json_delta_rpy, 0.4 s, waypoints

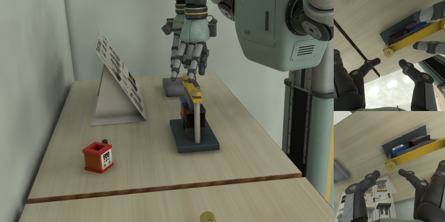R 377 -12 223, -2 -1 -100, 56 83 -1, 42, tips 0 -31 145, 23 103 129, 0 29 147, -23 103 129. L 422 155 229, 0 -1 -100, -74 -68 1, 42, tips 0 32 145, 23 -103 129, 0 -29 147, -23 -103 129. Base. Camera 881 1134 517, -33 -88 -34, -93 37 -5

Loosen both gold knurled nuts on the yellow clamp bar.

{"right": {"position": {"x": 0.6, "y": 0.9, "z": -2.4}, "rotation": {"roll": 0.1, "pitch": 0.0, "yaw": 0.0}, "grip": 0.34, "thumb": {"thumb_x": 0.0, "thumb_y": 0.2, "thumb_z": -0.2}, "index": {"index_x": 0.0, "index_y": -0.8, "index_z": 0.7}, "middle": {"middle_x": 0.0, "middle_y": -0.1, "middle_z": 0.2}, "ring": {"ring_x": 0.0, "ring_y": -0.8, "ring_z": 0.7}}, "left": {"position": {"x": 1.3, "y": -0.7, "z": -3.5}, "rotation": {"roll": -0.1, "pitch": -0.1, "yaw": 0.0}, "grip": 0.33, "thumb": {"thumb_x": 0.0, "thumb_y": -1.2, "thumb_z": 0.0}, "index": {"index_x": 0.0, "index_y": 0.8, "index_z": -0.1}, "middle": {"middle_x": 0.0, "middle_y": -0.3, "middle_z": 0.2}, "ring": {"ring_x": 0.0, "ring_y": 0.8, "ring_z": -0.1}}, "base": {"forward": 0.0, "left": 0.1, "turn_left": 0.0}}
